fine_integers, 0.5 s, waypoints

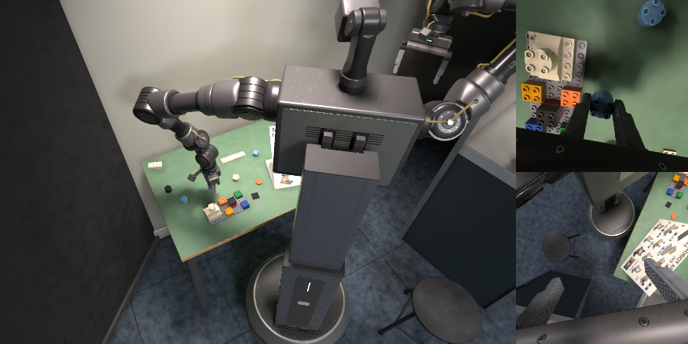R 265 -216 1426, -21 6 -98, 30 95 0, 110. L 181 462 818, 0 0 -100, 81 59 0, 30. Base. Camera -716 118 2022, 64 10 -76, 16 -99 1
26541,-21633,142612,-4413,-28910,-461,11000,18078,46193,81839,14278,27959,50,3004,0,0,0

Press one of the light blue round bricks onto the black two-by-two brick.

26590,-21654,142609,-4413,-28908,-468,11000,15597,37712,83072,13446,28377,-25,0,0,2,2
